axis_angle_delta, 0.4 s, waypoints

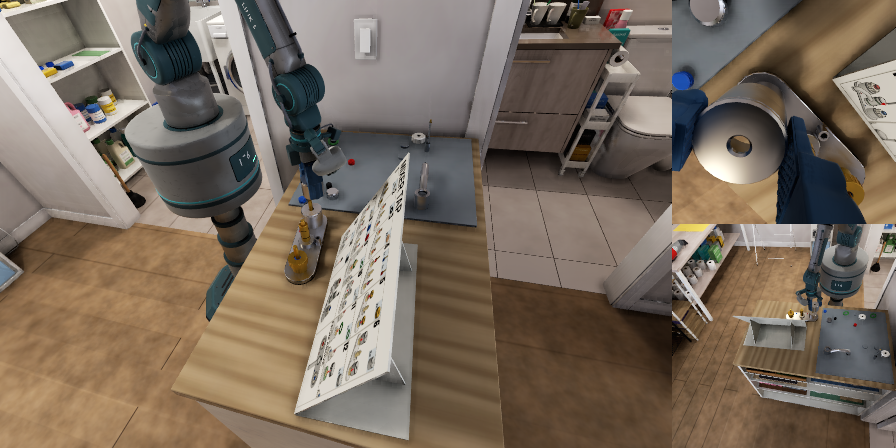R 459 -194 129, 0 0 -100, 58 -82 0, 55. Base. Camera 694 -761 615, -23 68 -70, 97 24 -8

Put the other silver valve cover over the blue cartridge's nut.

position: 0.4 -15.9 -0.3; rotation: -0.46 0.77 -0.43 0.6; gripper: 4.5
